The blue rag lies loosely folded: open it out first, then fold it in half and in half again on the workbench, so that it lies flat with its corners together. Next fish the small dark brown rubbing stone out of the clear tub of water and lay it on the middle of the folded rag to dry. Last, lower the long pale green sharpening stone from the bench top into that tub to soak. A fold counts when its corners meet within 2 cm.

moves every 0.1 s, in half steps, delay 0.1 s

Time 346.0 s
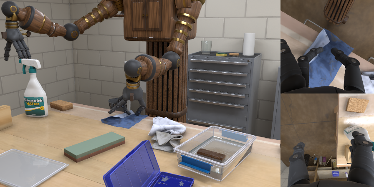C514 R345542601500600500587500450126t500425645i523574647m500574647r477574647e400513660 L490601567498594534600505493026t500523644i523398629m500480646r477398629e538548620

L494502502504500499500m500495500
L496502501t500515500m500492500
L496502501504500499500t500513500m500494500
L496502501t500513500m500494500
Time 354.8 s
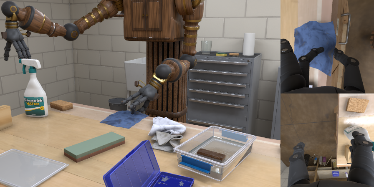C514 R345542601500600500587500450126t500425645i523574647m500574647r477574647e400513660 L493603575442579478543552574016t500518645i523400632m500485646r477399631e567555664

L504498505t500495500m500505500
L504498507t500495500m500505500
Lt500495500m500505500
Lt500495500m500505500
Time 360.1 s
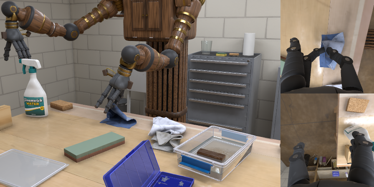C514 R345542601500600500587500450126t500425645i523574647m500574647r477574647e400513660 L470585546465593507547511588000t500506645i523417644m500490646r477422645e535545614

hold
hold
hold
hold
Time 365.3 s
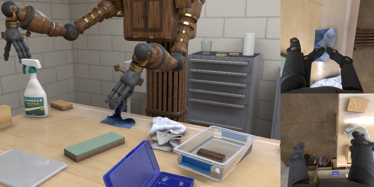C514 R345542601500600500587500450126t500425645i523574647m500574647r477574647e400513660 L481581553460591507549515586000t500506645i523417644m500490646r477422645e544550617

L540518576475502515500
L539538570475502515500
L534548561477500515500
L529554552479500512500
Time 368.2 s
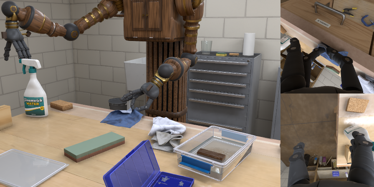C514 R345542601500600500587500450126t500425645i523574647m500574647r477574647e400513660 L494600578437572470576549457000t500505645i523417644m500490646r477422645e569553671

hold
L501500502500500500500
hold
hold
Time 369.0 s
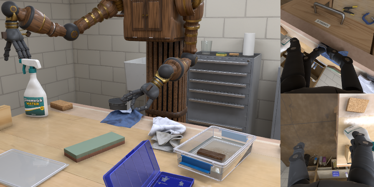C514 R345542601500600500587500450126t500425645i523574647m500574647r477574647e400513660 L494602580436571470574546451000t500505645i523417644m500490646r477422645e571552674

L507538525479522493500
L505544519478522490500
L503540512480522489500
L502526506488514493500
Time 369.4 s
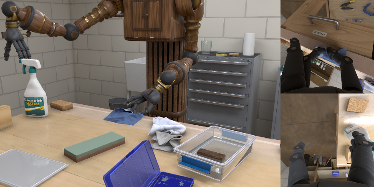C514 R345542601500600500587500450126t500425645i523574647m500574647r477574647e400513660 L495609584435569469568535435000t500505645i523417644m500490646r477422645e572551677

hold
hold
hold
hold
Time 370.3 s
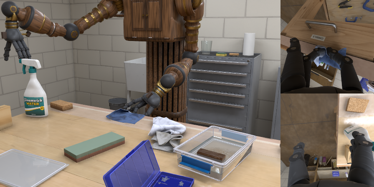C514 R345542601500600500587500450126t500425645i523574647m500574647r477574647e400513660 L495612585434568467568534435000t500505645i523417644m500490646r477422645e573551677

L502498499526454540500
L502498499527456542500
L502498499528458542500
L504498499536460538500
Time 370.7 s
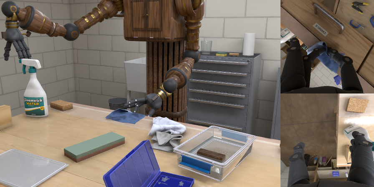C514 R345542601500600500587500450126t500425645i523574647m500574647r477574647e400513660 L496612585429554455569565469000t500505645i523417644m500490646r477422645e575549681

L501498498543464534500
L501496496547466533500
L501496496549466532500
L501498496549466532500
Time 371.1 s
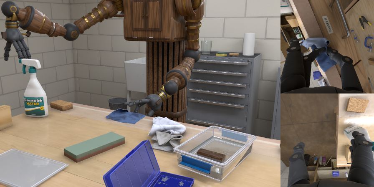C514 R345542601500600500587500450126t500425645i523574647m500574647r477574647e400513660 L496612584429550451549586517000t500505645i523417644m500490646r477422645e576549682

L501498496544470531500
L499498496526482520500
L499498498510494506500
L500498500502498501500
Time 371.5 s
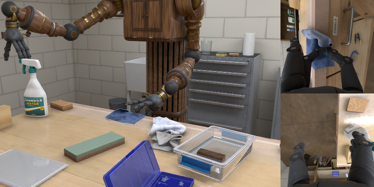C514 R345542601500600500587500450126t500425645i523574647m500574647r477574647e400513660 L496611583429550451528585546000t500505645i523417644m500490646r477422645e576549681

hold
L501500502
hold
Lt500492496i500495497
Lt500497497i500489493m500509496r500493497
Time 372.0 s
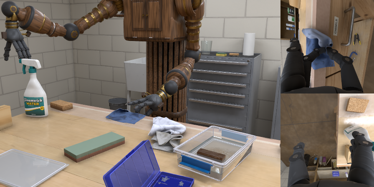C514 R345542601500600500587500450126t500425645i523574647m500574647r477574647e400513660 L496611583429550451527584546000t500505645i523417644m500490646r477422645e576549681

Lt500506499i500484488m500500499r500484491
Lt500512500i500489492m500494500r500484491
Lt500513501i500493495m500492501r500487491
Li500495496r500488491
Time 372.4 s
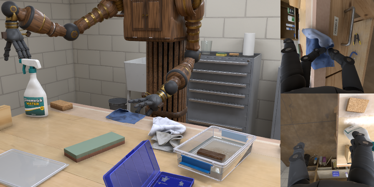C514 R345542601500600500587500450126t500425645i523574647m500574647r477574647e400513660 L496611583429550451527584546007t500512644i523406636m500487646r477407637e576549681

Lt500505500m500497500
Lt500501500i500495495m500499500
Li500495496
hold
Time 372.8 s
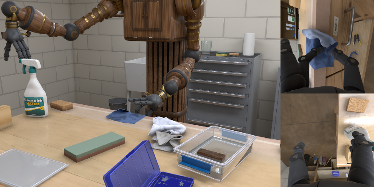C514 R345542601500600500587500450126t500425645i523574647m500574647r477574647e400513660 L496611583429550451527584546018t500519645i523401632m500483646r477398629e576549681

hold
hold
L501500502t500504500m500496500
L505500511
L512498521
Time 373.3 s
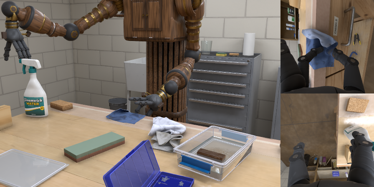C514 R345542601500600500587500450126t500425645i523574647m500574647r477574647e400513660 L496611583429550451527584546021t500520645i523397629m500481647r477397629e576549681

L516490527503502497500
L516480529509504495500t500504500m500496500
L514454519516506491500t500512500m500488500
L508432506521506488500t500519500m500482500
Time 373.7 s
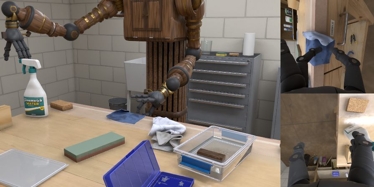C514 R345542601500600500587500450126t500425645i523574647m500574647r477574647e400513660 L499608589429554455531581550029t500524645i523397629m500477647r477398629e578547686

L499416488525506485500m500485500
L490414474527506484500
L485432463529504484500m500496500
L479454456531500483500
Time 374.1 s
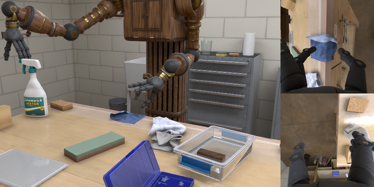C514 R345542601500600500587500450126t500425645i523574647m500574647r477574647e400513660 L498590585435571471542564564062t500541645i523397629m500461647r477398629e574550679

L474470451530498481500
L471480450530496481500
L471488448530496481500
L471494448529496479500
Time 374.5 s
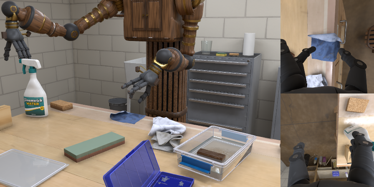C514 R345542601500600500587500450126t500425645i523574647m500574647r477574647e400513660 L494586576445582485547545576063t500541645i523397629m500460647r477398629e564555663

L471500448527494478500
L469506450525494478500
L473518458524494476500
L480526466523494477500
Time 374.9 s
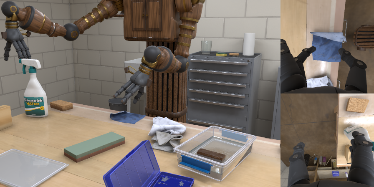C514 R345542601500600500587500450126t500425645i523574647m500574647r477574647e400513660 L487588564462592503549517586063t500541645i523397629m500460647r477398629e549555636

L488518480513496486500
hold
L501498502
hold
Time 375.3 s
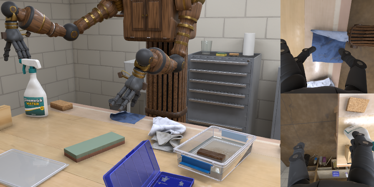C514 R345542601500600500587500450126t500425645i523574647m500574647r477574647e400513660 L486590562468594508548509587063t500541645i523397629m500460647r477398629e546553630

hold
hold
L501506498503500495500
L505512495507502490500
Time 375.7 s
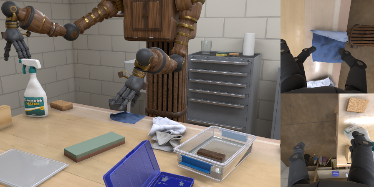C514 R345542601500600500587500450126t500425645i523574647m500574647r477574647e400513660 L486591562469595509548508587063t500541645i523397629m500460647r477398629e545553630

L505512495507502488500
L505512495503502489500
L505512496502502491500
L506516498502500493500
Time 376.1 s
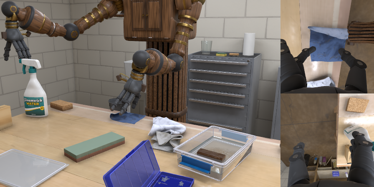C514 R345542601500600500587500450126t500425645i523574647m500574647r477574647e400513660 L487594561477596513550501587063t500541645i523397629m500460647r477398629e543552626

L504524499499500496500
L502532499496500499500
L501532502
L501528502
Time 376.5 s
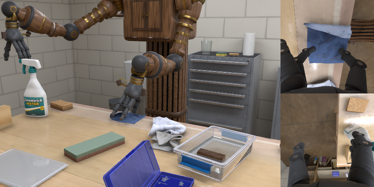C514 R345542601500600500587500450126t500425645i523574647m500574647r477574647e400513660 L487600561478597512550501587063t500541645i523397629m500460647r477398629e544552627

hold
L501508498498500499500
L495506483496500495500
L489506468494502493500
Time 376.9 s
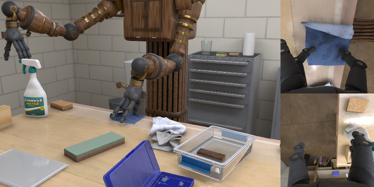C514 R345542602500600500587500450126t500425645i523574647m500574647r477574647e400513660 L487601559480597511550501587064t500543645i523397629m500461646r477398629e542552626

L487506460494504493500
L486506458493504491500t500497500m500498500
L486506458491502490500t500496500m500497500
L485506463491502490500
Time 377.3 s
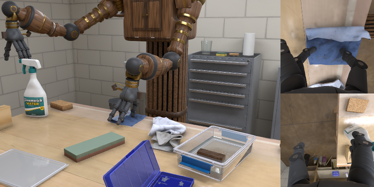C514 R345542601500600500587500450126t500425645i523574647m500574647r477574647e400513660 L484601551487599507552501586065t500545645i523397629m500462646r477398629e538548619

L491506476494502493500t500495500m500496501
Lt500494500
hold
hold
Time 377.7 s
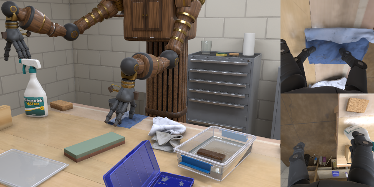C514 R345542601500600500587500450126t500425645i523574647m500574647r477574647e400513660 L483601548490599505553501585065t500542645i523397629m500460647r477398629e535546617

Lt500496500
hold
L499504498
L499492498
L500478500
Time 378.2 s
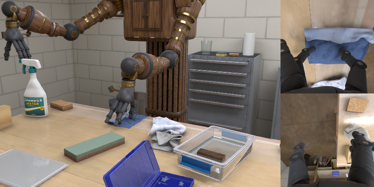C514 R345542601500600500587500450126t500425645i523574647m500574647r477574647e400513660 L483601548490599505553501585064t500540645i523397629m500459647r477398629e535546617

L500466500501500502500t500501500m500501500
L502466501501504502500t500495500m500504499
L505478505501514502500
L506492507501526502500m500505500
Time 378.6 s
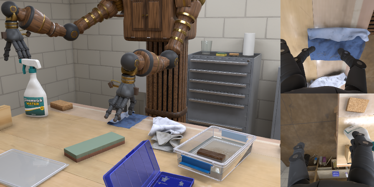C514 R345542601500600500587500450126t500425645i523574647m500574647r477574647e400513660 L483595548489599505555502584060t500538645i523397629m500460647r477398629e535546617

L506498507499532502500t500495500m500505500
L506500507499532502500t500495500m500505500
L507500509499530502500t500495500m500505500
L507498509499530502500t500495500m500505500
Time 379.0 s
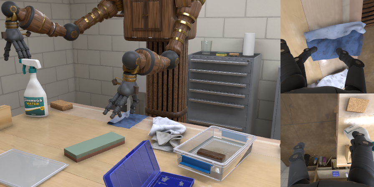C514 R345542601500600500587500450126t500425645i523574647m500574647r477574647e400513660 L484595549489599507570503571050t500533645i523397629m500465646r477398629e536547617

L507498509499532502500t500495500m500505500
L506500507497532503500t500495500m500505500
L506500507497532503500t500495500m500505500
L507500509499532502500t500495500m500505500
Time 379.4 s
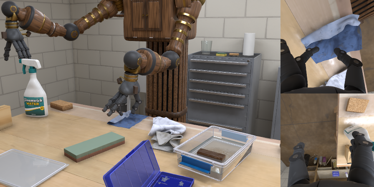C514 R345542601500600500587500450126t500425645i523574647m500574647r477574647e400513660 L485595551488599508585506552039t500528645i523397629m500471647r477398629e537548618

L507498509499530502500t500495500m500505500
L507498509499530502500t500495500m500505500
L507498509497532503500t500495500m500505500
L506500507497532503500t500495500m500505500
